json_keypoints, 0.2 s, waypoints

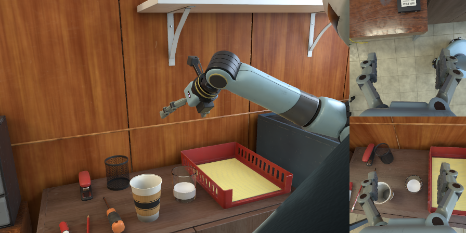R 477 -442 287, 65 -47 -59, -61 -79 -4, 104. L 579 280 247, 30 -32 -90, -78 -62 -4, 104. Camera 155 296 489, 41 -88 -25, -91 -42 -3
{"right": {"points": [398.4, -385.2, 357.8, 514.4, -393.1, 289.0, 438.9, -491.3, 284.6]}, "left": {"points": [543.3, 318.4, 355.2, 530.1, 241.8, 244.8, 627.4, 318.6, 249.5]}}

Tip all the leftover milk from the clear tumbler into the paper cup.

{"right": {"points": [394.6, -368.2, 335.7, 508.4, -389.4, 266.0, 422.3, -478.5, 262.7]}, "left": {"points": [543.5, 318.7, 354.9, 530.4, 241.9, 244.5, 627.6, 318.7, 249.2]}}
